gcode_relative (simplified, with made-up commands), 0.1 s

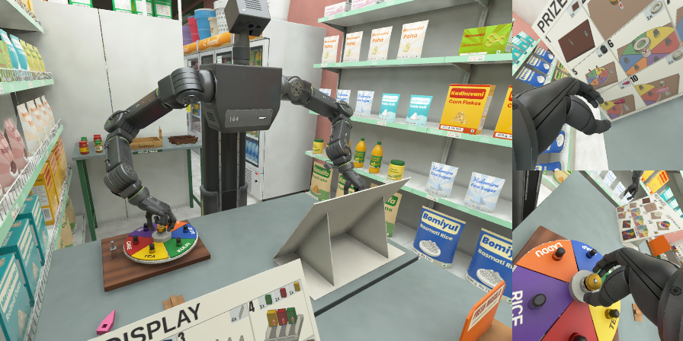R 182 -350 84, 1 -1 -100, 35 94 -1, 38, tips 12 13 105, 20 64 105, 5 64 105, -8 34 53, -18 33 48. L 378 320 122, 0 0 -100, -97 -26 0, 31, tips 13 -17 105, 20 -61 106, 6 -61 106, -9 -34 56, -18 -33 50. Base. Camera 970 -470 540, -81 49 -32, 50 86 3

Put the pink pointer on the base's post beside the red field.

T1 G91 G1 X-0.3 Y0.3 Z0.4 A0.2 B-0.2 C11.9 S38.2
T2 G91 G1 X0.0 Y-0.6 Z0.2 A0.0 B0.0 C0.0 S31.0
